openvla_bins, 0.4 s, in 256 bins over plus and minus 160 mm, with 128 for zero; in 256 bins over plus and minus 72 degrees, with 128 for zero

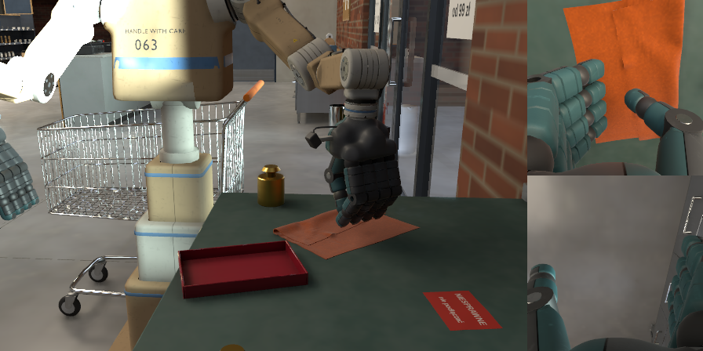R -574 48 1016, 1 96 28, 100 2 -9, 156, tips 0 -96 181, 43 93 184, 14 93 184, -14 93 184, -43 93 184. L 174 60 999, -2 95 32, -50 -29 82, 24, tips 0 27 181, 43 -23 183, 14 -23 183, -14 -23 183, -43 -23 183. Camera 401, -1 -96 -28

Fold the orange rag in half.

128 128 128 128 128 128 255 128 128 128 128 128 128 128 128 128 128 128 128 128 128 128 141 135 134 128 125 127 40 128 128 128 128 128 128 128 128 128 128 128 128 128 128 128
